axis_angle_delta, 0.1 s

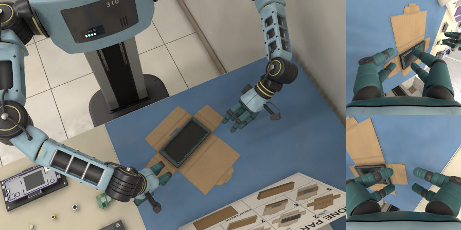R 541 -27 859, -9 35 -93, 23 -90 -36, 33, tips 19 -25 109, 19 25 109, -19 25 109, -19 -25 109. L 463 271 886, 17 -65 -74, 19 -72 67, 34, tips 19 25 131, 19 -25 131, -19 -25 131, -19 25 131. Base. Camera 782 -32 1868, -39 13 -91, 38 93 -3

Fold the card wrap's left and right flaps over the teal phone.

right position: 0.0 0.1 0.0; gripper: 3.3; thumb: 0.0 0.0 0.0; index: 0.0 0.0 0.0; middle: 0.0 0.0 0.0; ring: 0.0 0.0 0.0
left position: 0.0 0.1 0.0; gripper: 3.4; thumb: 0.0 0.0 0.0; index: 0.0 0.0 0.0; middle: 0.0 0.0 0.0; ring: 0.0 0.0 0.0
base: -0.1 -0.5 0.6
